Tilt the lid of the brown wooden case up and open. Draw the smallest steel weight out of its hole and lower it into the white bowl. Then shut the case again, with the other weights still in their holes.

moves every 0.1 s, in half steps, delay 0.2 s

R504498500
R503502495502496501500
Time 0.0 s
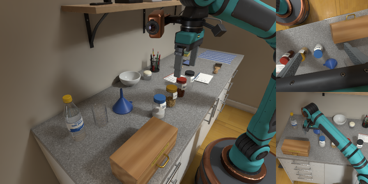C533 R541556372500600500437500422110

R505510489507490500490
R505522477515482502500
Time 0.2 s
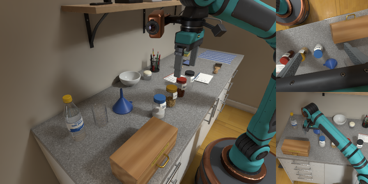C533 R541556372500600500437500422110

R506532464522472502493
R506540457527466503500
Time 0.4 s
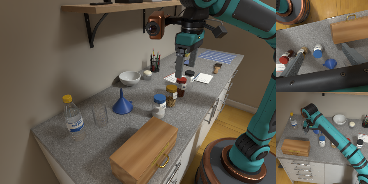C533 R541557371500600502439501421100

R505544454529462502493
R504546453530462505500
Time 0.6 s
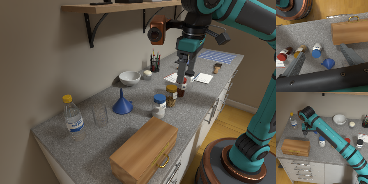C533 R541560368499600508446506416093

R504546453530460505493
R505546454530460505500
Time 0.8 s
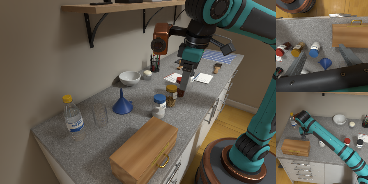C533 R541564365497599516455513412086

R504546455531460503494
R503546457529462502500
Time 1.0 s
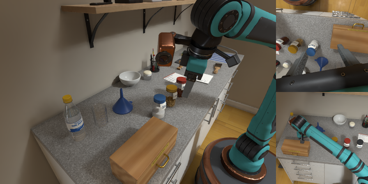C533 R541568361493597524465521409079

R502544456529462502493
R502544456528462504500
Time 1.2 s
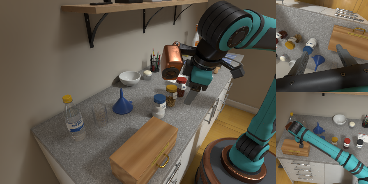C533 R541572357489594532475529407073

R502544456530462505493
R502542459530462505500
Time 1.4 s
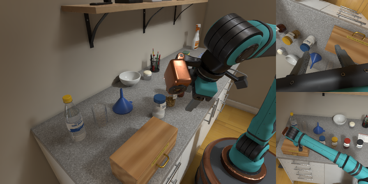C533 R541576354485591538485536408066

R502542459531460503493
R501544458529460502500
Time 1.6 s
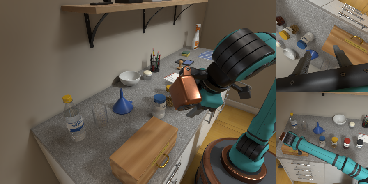C533 R541580350479587544494544410059

R502546456529460502493
R501550453528462504500
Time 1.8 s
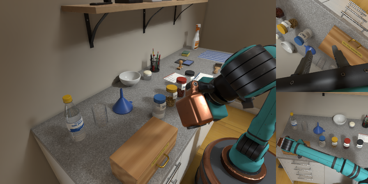C533 R541583347474583549504552414052

R502552452528462504493
R500554451528462504500
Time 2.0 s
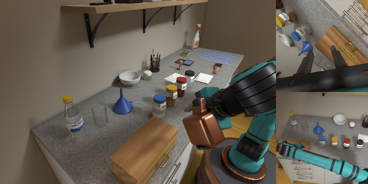C533 R541587343467579553513559420045

R500556451531460503494
R501556449531460503500
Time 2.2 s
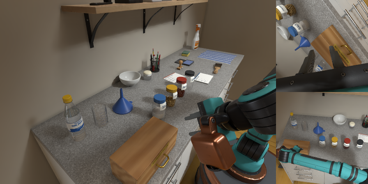C533 R541592339461574555520565427038

R502558452531460503490
R501556453528462504500
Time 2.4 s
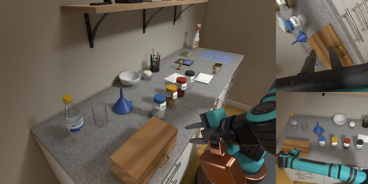C533 R540596335454568557527572436032

R500556455528462504500
R501550461525466502500
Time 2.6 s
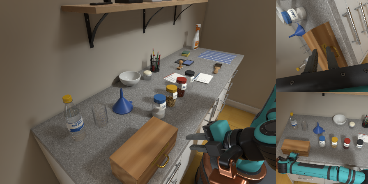C533 R540601331447563557533577446022

R502540471521472501500
R503524481513482501500
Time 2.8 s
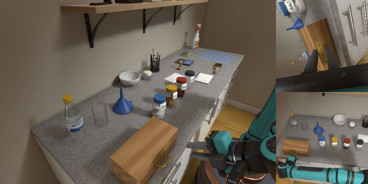C533 R540606327441558556538581456022

R502512489506490501500
hold
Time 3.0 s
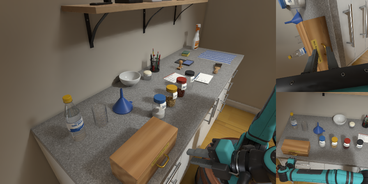C533 R540609325436554555541584464022

hold
hold
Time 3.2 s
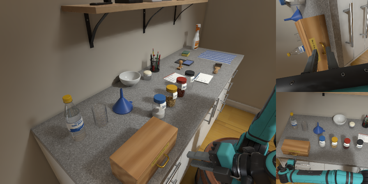C533 R540610324434553554541585466022

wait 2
R504496500
R504494500
hold
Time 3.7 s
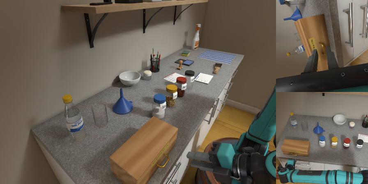C533 R540611324434553554541585466022

R503494502
hold
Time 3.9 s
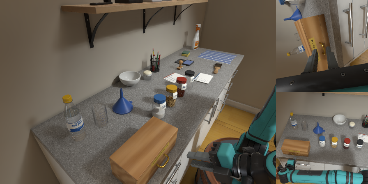C533 R540610324434553554541585466022

hold
hold
R500500500
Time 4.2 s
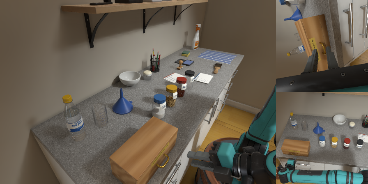C533 R540610324434553554541585466022

R482508498
R461520499
R431534504
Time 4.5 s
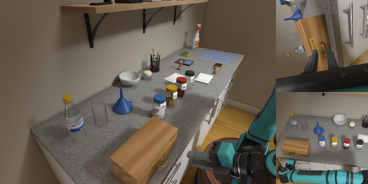C533 R540610324434553554541585466022

R414544510
R420542518
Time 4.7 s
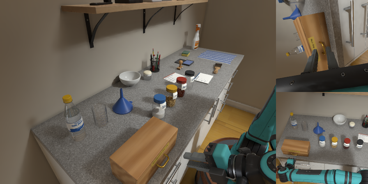C533 R536612324434553554541585466022

R437536522
R461522520
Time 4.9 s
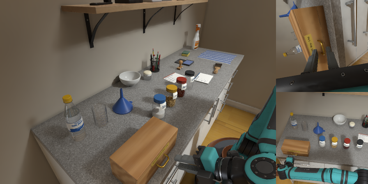C533 R529616325435553554541585466022

R478514517
R489508510
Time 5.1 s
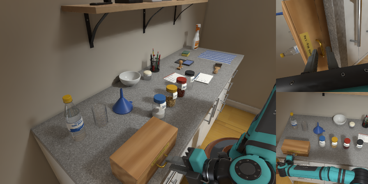C533 R524619327435553554541585466022

hold
hold
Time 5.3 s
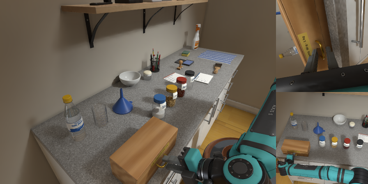C533 R522620328434553554541585466022

R502498501500500500478
hold
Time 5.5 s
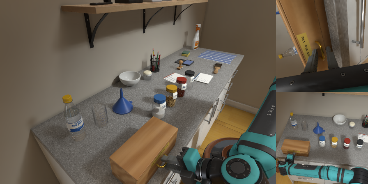C533 R521621328434553554541585466022

hold
hold
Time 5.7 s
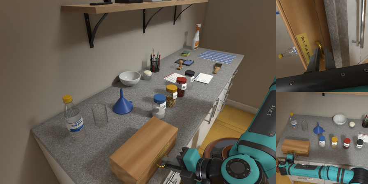C533 R521621328434553554541585466006

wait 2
R501482503497500498500
R497464505493502493500
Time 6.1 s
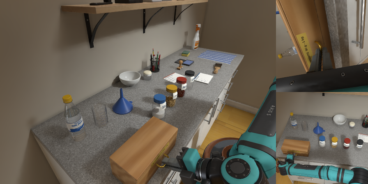C533 R521621328435553554542585467005

R490438512487502487500
R480420521483502482500
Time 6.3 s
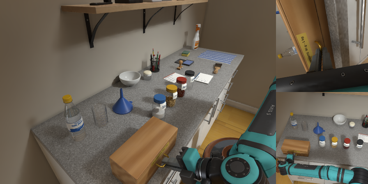C533 R521620328435554553543584466005

R466410531481502478500
R455408538479502477500
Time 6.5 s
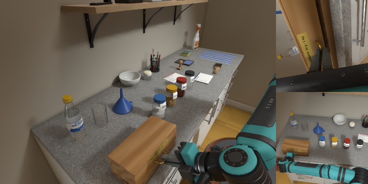C533 R520616329438559551546581463005

R444412548477502476500
R436420557478500475500
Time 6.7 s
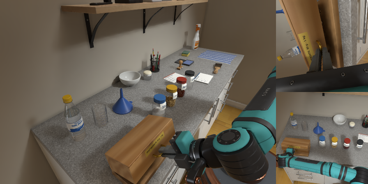C533 R517608331442566548551575459006

R428432561477500473500
R424444565477500473500
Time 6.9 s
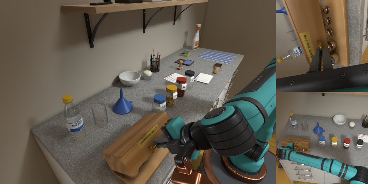C533 R513601335447573544556569454006

R419460569478500475500
R418472571478500475500
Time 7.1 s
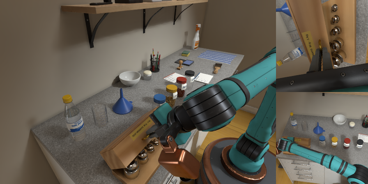C533 R507596340453579539562561450006

R420488570480500476500
R426500565481500478500
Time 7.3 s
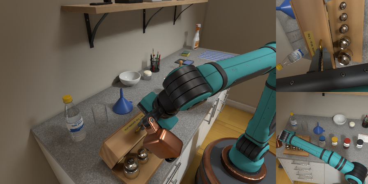C533 R500593346460585533566552446006

R441506553486500482500
R458508540490498486516
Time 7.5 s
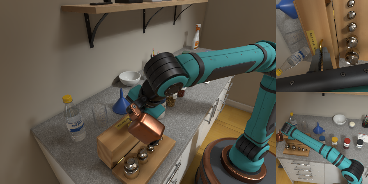C533 R493593351466590528569544443006

R478504524494498491500
hold
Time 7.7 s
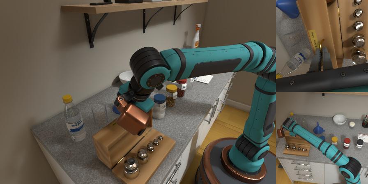C533 R488594355471593524571538441006

hold
hold
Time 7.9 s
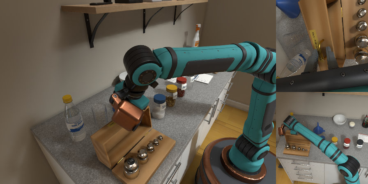C533 R486594357473594522573535441022

hold
R509478496498500499500
R522462491496500495500
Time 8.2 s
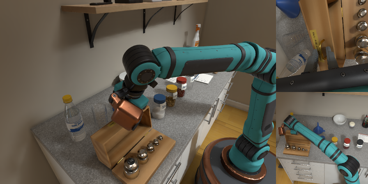C533 R486594357474594522573534441022

R556458490490500489500
R590470495486500484505
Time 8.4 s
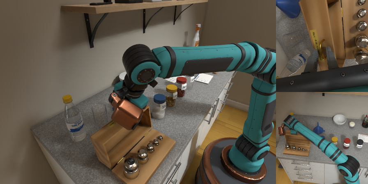C533 R486593357474594522573534441022

R617492502485500483500
R627512509486500482500
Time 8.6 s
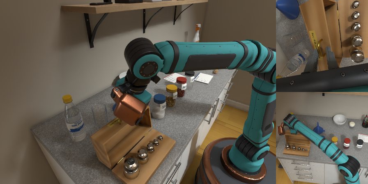C533 R490590356477595519574530440022

R623538511484500480500
R611562511482500479504
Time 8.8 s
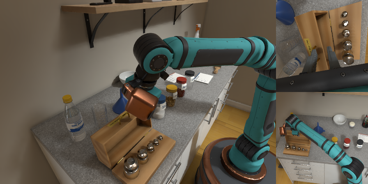C533 R500589357481597515575524439027

R591586510482500479500
R571600507483500478500
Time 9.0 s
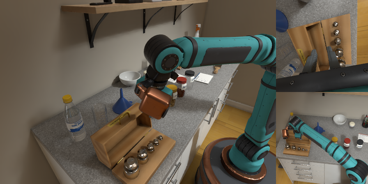C533 R510592358486598511577517438031

R549590505486500482500
R531570503490500486500
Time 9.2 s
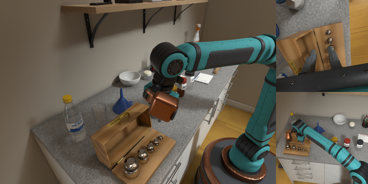C533 R517600358492600506577510437031

R518540504
hold
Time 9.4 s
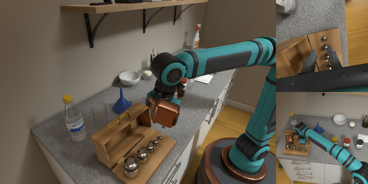C533 R520608359497600502578503437031

R506504501
hold
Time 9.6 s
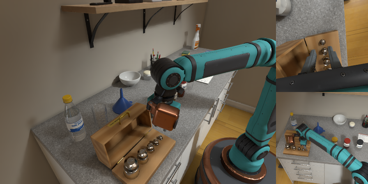C533 R522611359499600501578501437031

R503498499
hold
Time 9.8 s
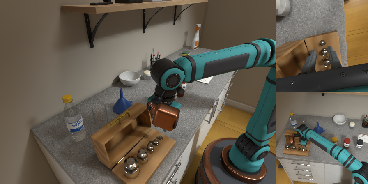C533 R522612359500600500578501437031

R503504499
R503514499
R503530499
R503548499
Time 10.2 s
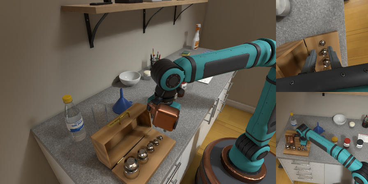C533 R522612359500600500578501437031

R501556498498502499500
R501556498
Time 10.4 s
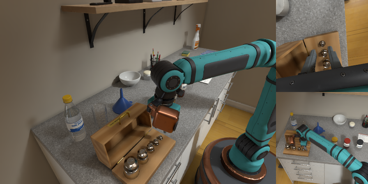C533 R522614359500600500578501437031

R503544499
R503532499
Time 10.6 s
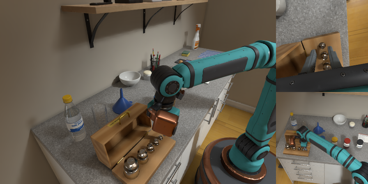C533 R522619359500600500578500437031

R504520500
hold
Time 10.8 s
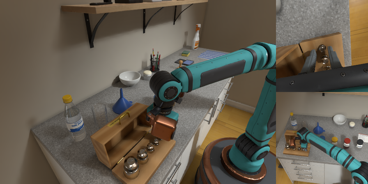C533 R522623359500600500577500437031

hold
hold
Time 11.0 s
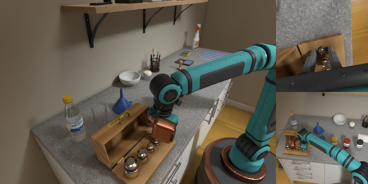C533 R522625359500600500577500436031

R503496499500500500469
hold
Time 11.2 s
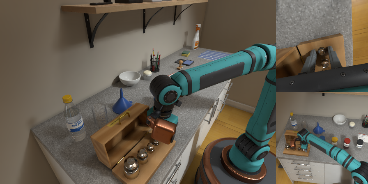C533 R522626359500600500577500436031

hold
R502498501
